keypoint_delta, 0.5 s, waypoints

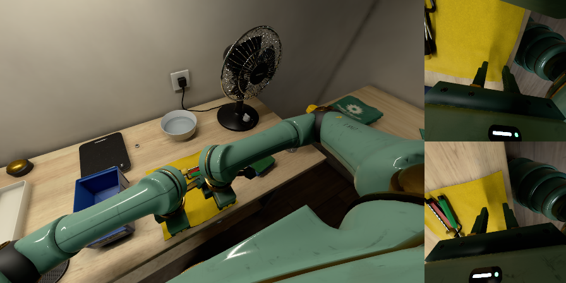R 16 508 194, 0 100 1, 43 1 -91, 32. L -96 511 136, 0 100 1, 43 1 -90, 32. Base. Head -25 50. Camera 555, 0 77 64, 100 0 0

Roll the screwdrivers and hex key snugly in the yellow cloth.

R465464586502500500502499500 L445459577499501500499501500 B500500500
